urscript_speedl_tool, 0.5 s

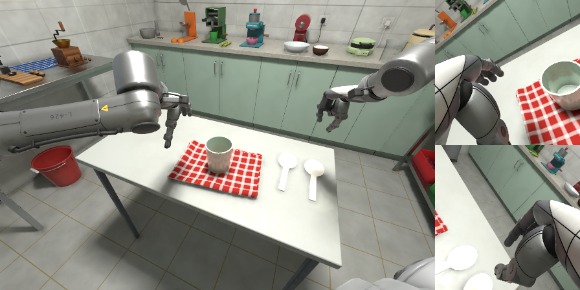R 331 311 489, -2 100 8, -16 -8 98, 18, tips 15 27 134, 17 75 135, 7 47 80, -11 43 71. L -114 321 470, 1 100 7, -18 7 -98, 104, tips 7 26 126, 25 -127 126, 6 -128 126, -12 -128 122. Head -21 39. Camera 534, 0 63 77, 100 0 0

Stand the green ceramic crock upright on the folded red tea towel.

speedl(in_tool([0.000, 0.000, 0.000, 0.00, 0.00, 0.00]), a=5) # right
rq_move(210) # right
set_thumb([0.000, 0.000, 0.000]) # right
set_index([0.000, 0.000, 0.000]) # right
set_middle([0.000, 0.000, 0.000]) # right
set_ring([0.000, 0.000, 0.000]) # right
speedl(in_tool([-0.193, 0.109, -0.036, 0.03, -0.03, -0.31]), a=5) # left
rq_move(0) # left
set_thumb([0.000, 0.000, 0.000]) # left
set_index([0.000, 0.000, 0.000]) # left
set_middle([0.000, 0.000, 0.000]) # left
set_ring([0.000, 0.000, 0.000]) # left
set_head([0.00, 0.00])
